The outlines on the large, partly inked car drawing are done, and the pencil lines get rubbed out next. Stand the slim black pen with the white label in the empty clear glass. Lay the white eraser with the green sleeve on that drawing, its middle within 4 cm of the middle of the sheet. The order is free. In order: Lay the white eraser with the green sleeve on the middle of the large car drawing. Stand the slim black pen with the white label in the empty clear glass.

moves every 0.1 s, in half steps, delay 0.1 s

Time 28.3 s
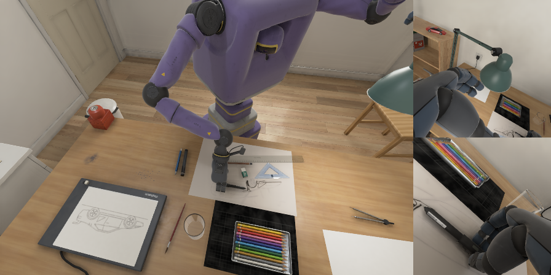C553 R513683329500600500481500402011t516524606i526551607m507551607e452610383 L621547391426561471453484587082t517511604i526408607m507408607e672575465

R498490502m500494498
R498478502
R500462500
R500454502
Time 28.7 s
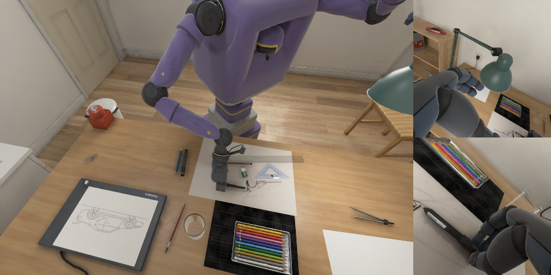C553 R513681329500600500481500402008t517526605i526550607m507550607e452609383 L622547391426561471453484587082t517511604i526408607m507408607e672575465

R500460502
R500472502
R500484502
hold
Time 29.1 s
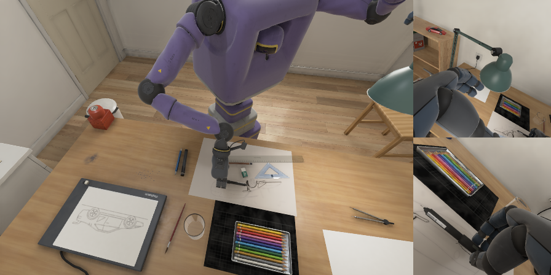C553 R513674329500600500481500402008t517527605i526551607m507551607e450606382 L621547391426561471453484587082t517511604i526408607m507408607e672575465

hold
hold
R498486498499498504500
R495472493498494511500
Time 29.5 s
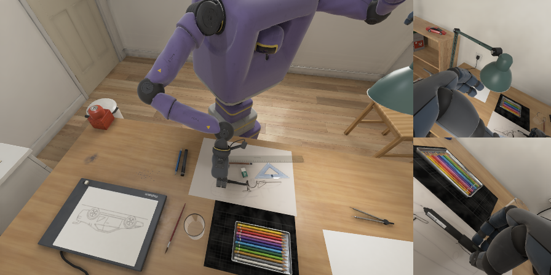C553 R513673329500600500481500402008t517527605i526551607m507551607e449606382 L621547391426561471453484587082t517511604i526408607m507408607e672575465

R491450483498490519500
R486428478496486529500
R482412473493482536500
R479404467494478540500e507464474
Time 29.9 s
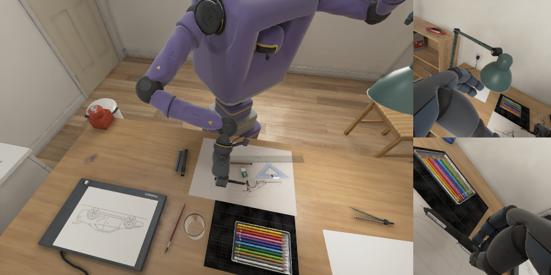C553 R510661325483598496490494401008t517527605i526551607m507551607e450602379 L621547391426561471453484587082t517511604i526408607m507408607e672575465

R477406466494478544500
R477416464492478544500
R474432460492476544500
R470448459493476546500
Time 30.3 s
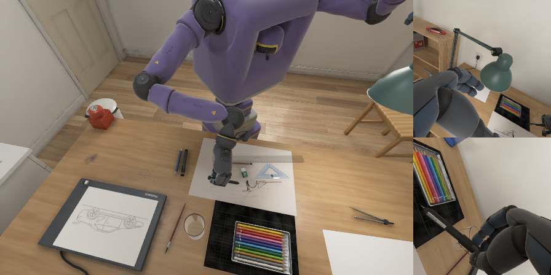C553 R504642316454588486510489401008t517527605i526551607m507551607e451595375 L622547391426561471453484587082t517511604i526408607m507408607e672575465

R467458457493476546500
R467466456493476546500
R466468454491476547500
R467470456491476547500
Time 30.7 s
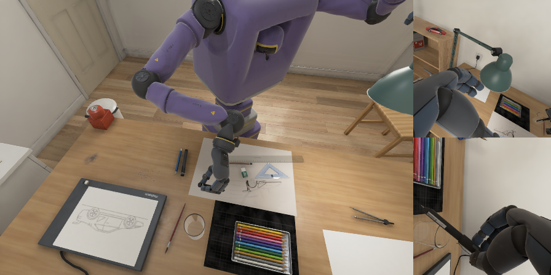C553 R496633305431566471531491405008t517527605i526551607m507551607e451592373 L621547391426561471453484587082t517511604i526408607m507408607e672575465

R470472461492478542500
R473476467495480536500
R481482475495486525500
R489488486497492515500
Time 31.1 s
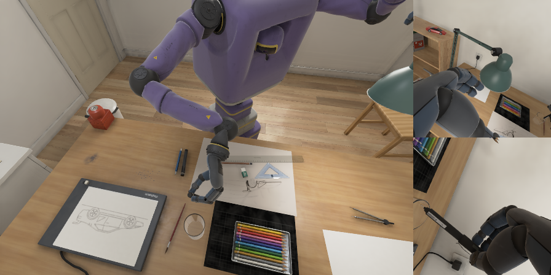C553 R490628296420542456547498412008t517527605i526551607m507551607e450590373 L621547391426561471453484587082t517511604i526408607m507408607e672575465

R495492495499496506500
hold
hold
hold
R495500497
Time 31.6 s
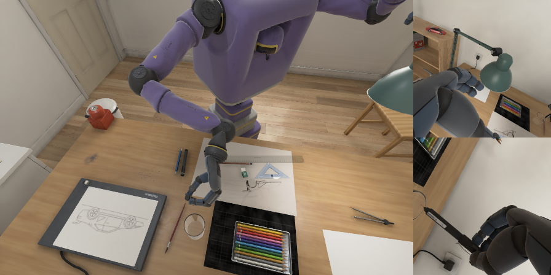C553 R489627295420538454550500413008t517527605i526551607m507551607e450589373 L621547391426561471453484587082t517511604i526408607m507408607e672575465

R489504488
R481510475
R473516465
R472526463
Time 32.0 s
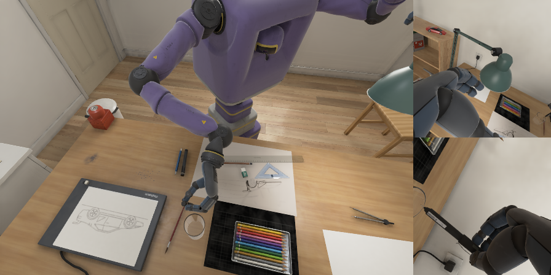C553 R486629290420538454550500413008t517527605i526551607m507551607e450590373 L621547391426561471453484587082t517511604i526408607m507408607e672575465

R475534468
R486544482e517514493
R495548493
R502550500
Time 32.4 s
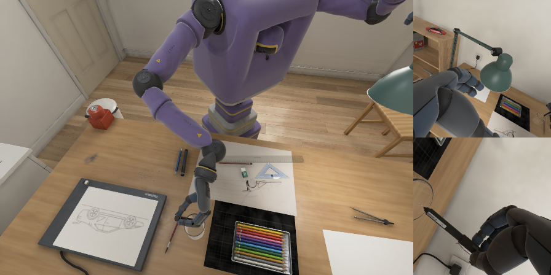C553 R481638284420538454550500413008t517527605i526551607m507551607e452592372 L621547391426561471453484587082t517511604i526408607m507408607e672575464

R505554505
R507552507
R507550507
R505542507
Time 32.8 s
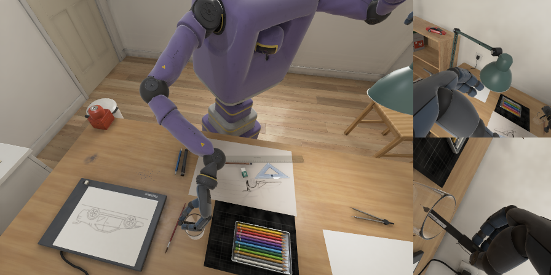C553 R483650284420538454550500413008t517527605i526551607m507551607e456598372 L621547391426561471453484587082t517511604i526408607m507408607e672575464

R503534507
R503524506
R503516504
R503508504
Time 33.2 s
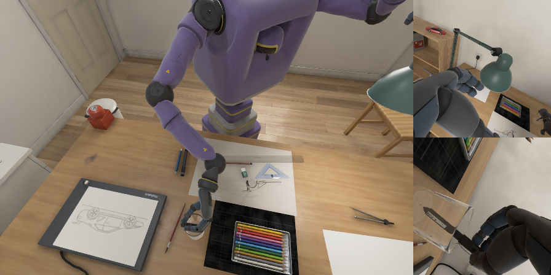C553 R483657285420538454550500413008t517527605i526551607m507551607e459602372 L621547391426561471453484587082t517511604i526408607m507408607e672575464

R500504502
R500500502
hold
hold
R500500502
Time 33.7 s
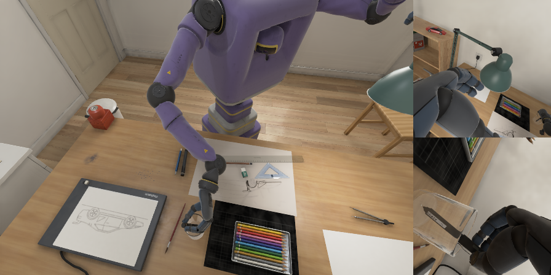C553 R484659285420538454550500413008t517527605i526551607m507551607e460603372 L621547391426561471453484587082t517511604i526408607m507408607e672575464

R500502502
R501502504
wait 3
Rt501508498i500494498m500497499
Rt501500500i500499500m500499500
R501498504t500498500i500502500m500502500
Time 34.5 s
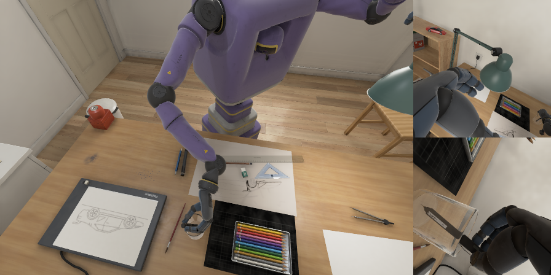C553 R484659285420538454550500413008t516527605i526551607m507551607e460603372 L621547391426561471453484587082t517511604i526408607m507408607e672575464

Rt500496500i500504500m500504500
Rt500490499i500512499m500512499
R500496502t501478499i500523499m500519499
Rt501480500i500523500m500522500
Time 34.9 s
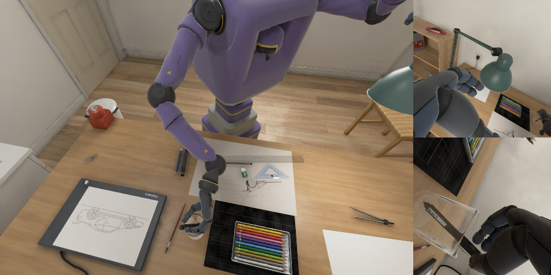C553 R484659285420538454550500413018t516522605i526555607m507555607e460603372 L621547391426561471453484587082t517511604i526408607m507408607e672575464

Ri500516500m500516500
hold
hold
hold
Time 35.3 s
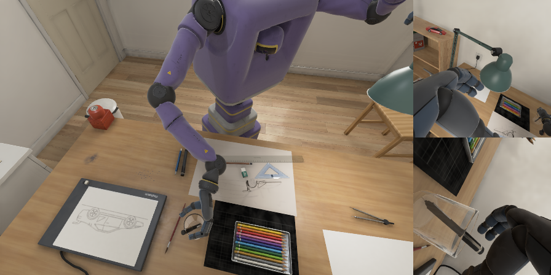C553 R484659285420538454550500413059t517503606i526577607m507577607e460603372 L621547391426561471453484587082t517511604i526408607m507408607e672575464

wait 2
R500494502
hold
R501490504
R505486507
R512482510
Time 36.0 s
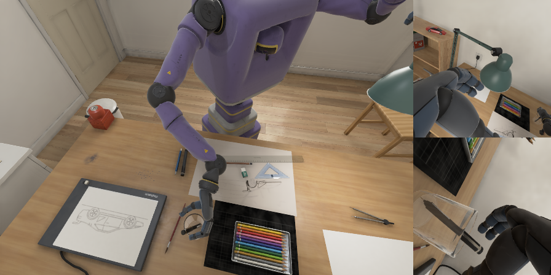C553 R484659285420538454550500413060t517502605i526578607m507578607e460603372 L621547391426561471453484587082t517511604i526408607m507408607e672575464

R517474513
R520464520
R525454532
R528446541
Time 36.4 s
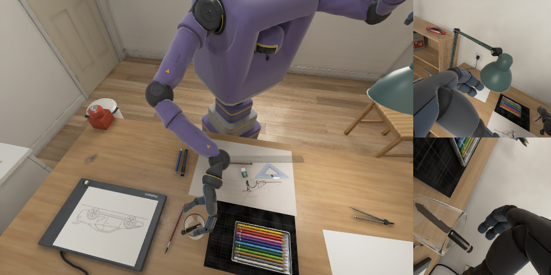C553 R487653288420538454550500413060t517502605i526578607m507578607e459601372 L621547391426561471453484587082t517511604i526408607m507408607e672575464

R526440548e484476499
R524440550e485476499
R519450543e490484500
R512468530e496492499
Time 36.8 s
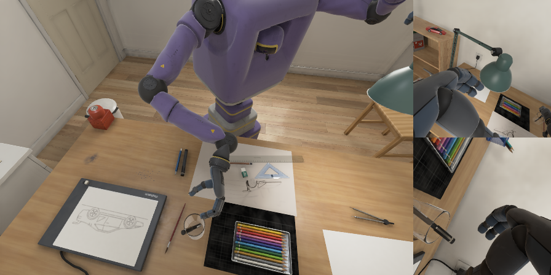C553 R493642297420538454550500413060t517502605i526578607m507578607e454596373 L621547391426561471453484587082t517511604i526408607m507408607e672575465

R505480517
hold
hold
R500498502
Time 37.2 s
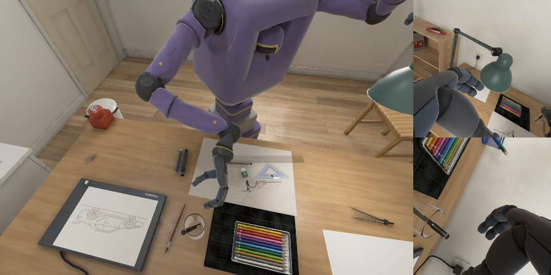C553 R495637302420538454550500413060t517502605i526578607m507578607e453595373 L622547391426561471453484587082t517511604i526408607m507408607e672575465

hold
hold
hold
hold
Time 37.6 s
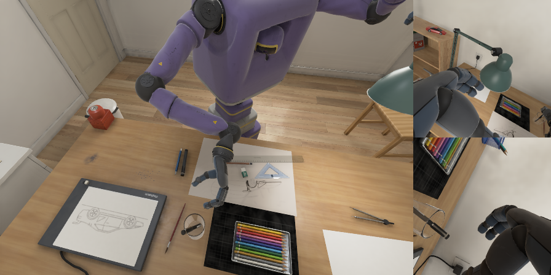C553 R495637302420538454550500413060t517502605i526578607m507578607e453595373 L621547391426561471453484587082t517511604i526408607m507408607e672575464

hold
hold
hold
hold
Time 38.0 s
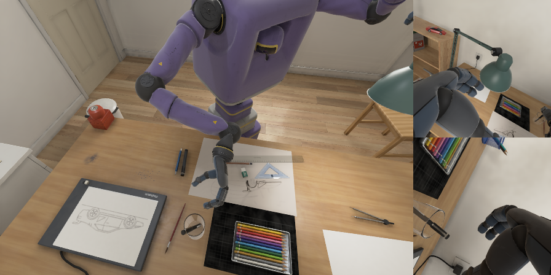C553 R495637301420538454550500413060t517502605i526578607m507578607e453595373 L621547391426561471453484587082t517511604i526408607m507408607e672575464

done
